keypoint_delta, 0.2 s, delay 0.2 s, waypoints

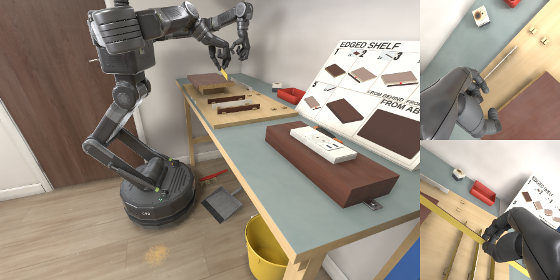R 44 120 836, 14 99 2, 98 -14 14, 0, tips 15 40 124, 23 53 125, 6 52 126, -10 43 56, -22 42 51. L 135 114 1129, -63 77 -9, -76 -64 -10, 18, tips 17 -24 106, 17 -70 108, 7 -43 74, -10 -40 66, -22 -39 60. Base. Camera 1147, -1 49 87, 100 3 0

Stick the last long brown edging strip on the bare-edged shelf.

R520510551500500498500500498t500509497i499495498m500494497r500500500l501499501 L500500499497498501504503501t499500500i499500500m500500499r500500500l500500500 B500500499
